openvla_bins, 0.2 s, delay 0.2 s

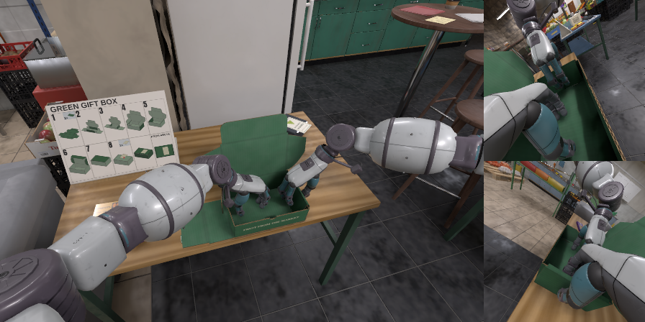R 192 125 861, 1 73 68, -97 16 -16, 22, tips 22 45 153, 30 87 157, 5 88 158. L 33 158 860, 2 73 68, -88 34 -34, 56, tips 21 -20 153, 30 -96 155, 6 -96 154. Base. Camera 1505, -1 -73 -68

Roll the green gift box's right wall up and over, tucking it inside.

128 128 129 128 128 128 13 129 128 128 128 128 128 128 128 128 128 128 128 128 128 128 87 128 128 128 128 129 128 128 128 128 128 128 128
